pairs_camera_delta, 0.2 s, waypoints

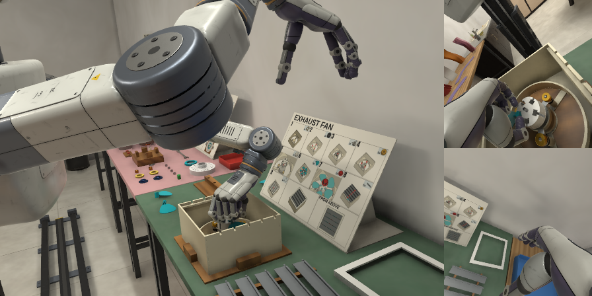R 160 -129 668, 8 95 29, 98 -13 14, 96, tips 15 -12 123, 21 106 124, 4 106 125, -13 107 122, -28 104 102. L 19 190 975, 3 98 22, 85 -14 50, 9, tips 18 -30 107, 18 -64 108, 6 -44 71, -10 -41 61, -22 -40 56. Base. Camera 1346, -8 -95 -29

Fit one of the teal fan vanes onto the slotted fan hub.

R: position x=+0 y=+0 z=+0 thumb thumb_x=+0 thumb_y=+0 thumb_z=+0 | L: position x=+1 y=-2 z=+0 rotation rx=+0.2 ry=+0.1 rz=-0.3 grip=-1 thumb thumb_x=+0 thumb_y=+0 thumb_z=+0 index index_x=+0 index_y=+0 index_z=+0 middle middle_x=+0 middle_y=+0 middle_z=+3 ring ring_x=+0 ring_y=+0 ring_z=+4 little little_x=+1 little_y=+0 little_z=+2 | base forward=+0 left=+0 turn_left=+0.0
